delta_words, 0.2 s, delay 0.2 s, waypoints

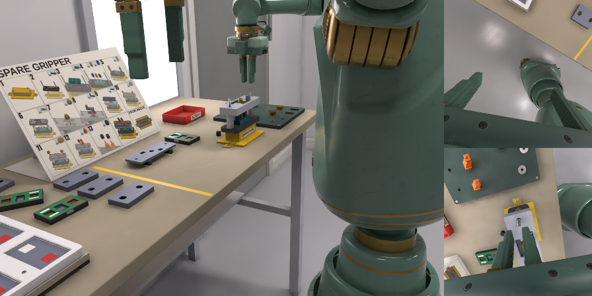R 67 243 1217, 0 100 0, 84 1 -54, 15. L -84 78 532, 0 100 0, 26 0 97, 110. Base. Camera 400, -1 35 94, 100 4 0

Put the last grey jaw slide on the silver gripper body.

R right 9 down 23 away 96 cw 4 open 4 L right 0 B500500500
